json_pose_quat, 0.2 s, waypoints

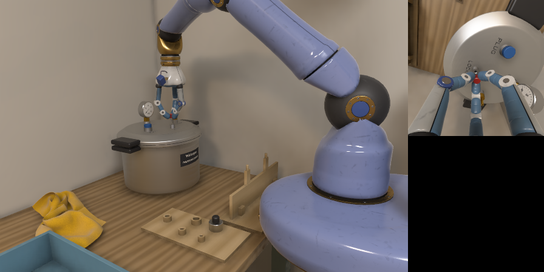R 558 -228 235, 3 -2 -100, 92 -38 4, 8, tips 0 -10 146, 11 6 146, -11 6 146. Base. Camera 127 661 413, 33 -91 -25, -94 -34 -3
{"arm": {"position": [0.558, -0.228, 0.235], "rotation": [0.016, 0.831, 0.557, 0.009], "gripper": 0.008, "thumb": [0.000, -0.010, 0.146], "index": [0.011, 0.006, 0.146], "middle": [-0.011, 0.006, 0.146]}, "base": [0.000, 0.000, 0.000]}

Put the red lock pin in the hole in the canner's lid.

{"arm": {"position": [0.556, -0.227, 0.221], "rotation": [0.016, 0.830, 0.557, 0.007], "gripper": 0.000, "thumb": [0.000, 0.001, 0.140], "index": [-0.004, -0.003, 0.136], "middle": [0.004, -0.002, 0.137]}}
